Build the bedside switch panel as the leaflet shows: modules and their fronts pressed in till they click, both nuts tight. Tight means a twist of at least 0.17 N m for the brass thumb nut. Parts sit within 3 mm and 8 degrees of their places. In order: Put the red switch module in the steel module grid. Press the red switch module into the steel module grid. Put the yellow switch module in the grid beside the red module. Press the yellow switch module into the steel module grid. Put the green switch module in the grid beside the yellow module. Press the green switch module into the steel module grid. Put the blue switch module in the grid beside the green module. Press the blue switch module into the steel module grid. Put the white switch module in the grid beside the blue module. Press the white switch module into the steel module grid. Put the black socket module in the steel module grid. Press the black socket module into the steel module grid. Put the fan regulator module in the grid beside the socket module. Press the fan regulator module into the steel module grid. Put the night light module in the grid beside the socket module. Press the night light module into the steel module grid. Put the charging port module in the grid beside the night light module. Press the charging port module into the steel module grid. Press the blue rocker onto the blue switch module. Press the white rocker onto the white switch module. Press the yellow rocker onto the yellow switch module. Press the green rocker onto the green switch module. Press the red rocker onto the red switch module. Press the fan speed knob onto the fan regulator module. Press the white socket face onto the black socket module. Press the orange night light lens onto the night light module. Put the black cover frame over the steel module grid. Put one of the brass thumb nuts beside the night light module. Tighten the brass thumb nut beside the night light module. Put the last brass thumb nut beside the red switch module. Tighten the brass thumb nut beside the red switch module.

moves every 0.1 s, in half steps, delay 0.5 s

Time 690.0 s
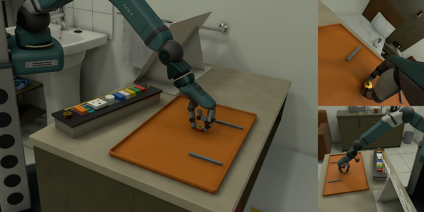C525 R542617459500600500585500447009t515530624i516564625m506544567e452516511

R497462507
R492462514500498500500
R483464525500496500500
R472472536499496502500
R464480543499496502500
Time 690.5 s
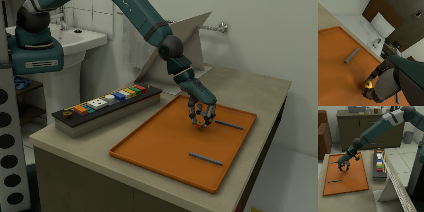C525 R541612459500600500585500447009t515530624i516564625m506544564e451514511

R462486549499494502500
R463488552500494500500
R462486553500494500500
R460488557499494502500
R460490559501494503500
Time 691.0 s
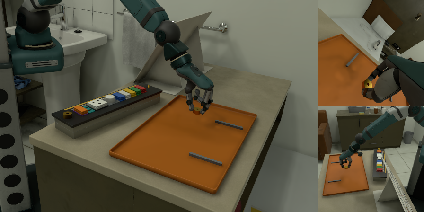C525 R538603464500600499586500449010t515530624i516564625m506545562e446506516

R458492558502494501500t503512497i501489497
R456494557500494500500
R459496554500494500500
R462500553501494503500
R463502556501494503500
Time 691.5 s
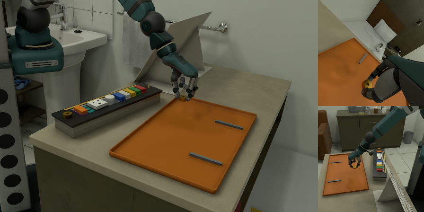C525 R527600478500600498589499454010t515530624i516564625m506545562e438495523

R464500554502494501500
R465498551502494501500
R468500545
R472502540502496501500
R473502538502496501500
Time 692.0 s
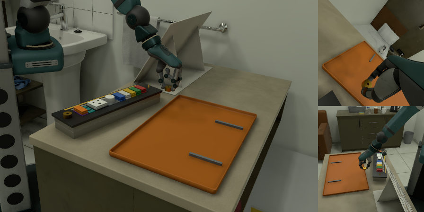C525 R516599492500600498591499458009t516530624i515564625m506545562e429487531

R476500536502496501500
R479498530
R483498525500498500500
R488498519500498500500
R490500513
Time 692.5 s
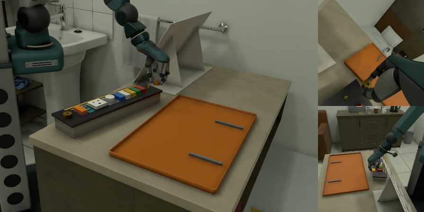C525 R507599505500600499593500463009t516530624i515564625m506545562e422483536

R492500508
R496500505500500500500
hold
hold
hold
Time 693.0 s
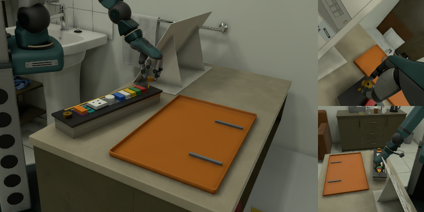C525 R501598512500600500594500465009t516530624i515564625m506545562e417481539

Rt500511497
hold
hold
R501500498
R500502496
R500506496
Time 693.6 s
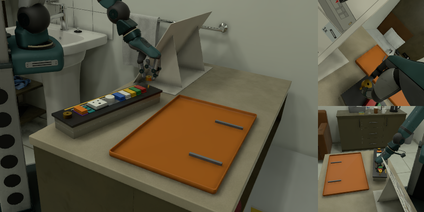C525 R500599513500600500594500466009t516530624i515564625m506545562e417480540

R500508496
R499510497
R499510497
R499512497
R501510498
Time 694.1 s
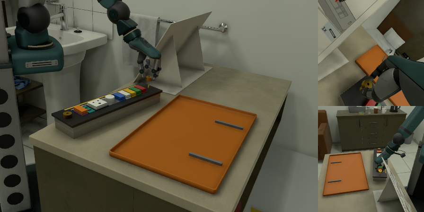C525 R500599513500600500594500466009t515530624i515564625m506545562e417480540

R500508500
R500504500
R500504500
R500504500
hold
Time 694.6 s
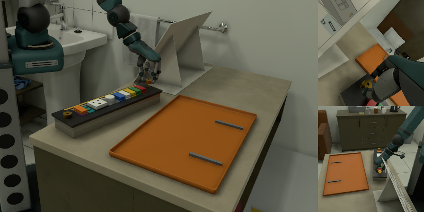C525 R500601512500600499594500465009t515530624i515564625m506545562e419481539

R499502502
hold
R500502500
R501504498
hold
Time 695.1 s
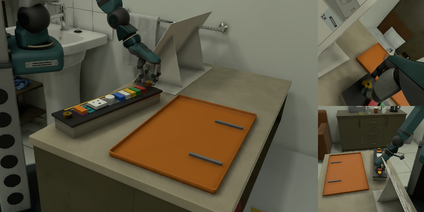C525 R500603512500600499594500465009t515530624i515564625m506545562e420482538

R500498500
hold
hold
hold
hold
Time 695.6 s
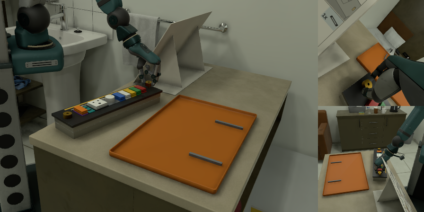C525 R500603512500600499594500465009t514530624i515564625m506545562e421482538

hold
hold
hold
R499500502
R499498502
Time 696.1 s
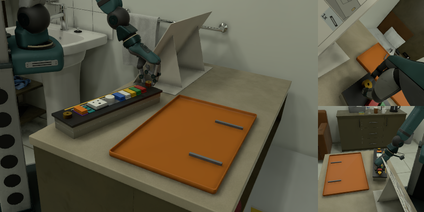C525 R500603512500600499594500465009t514530624i515564625m506545562e420482538

R499498502
R499500502
R499502502t503511497
hold
R500504500
hold
R498504499
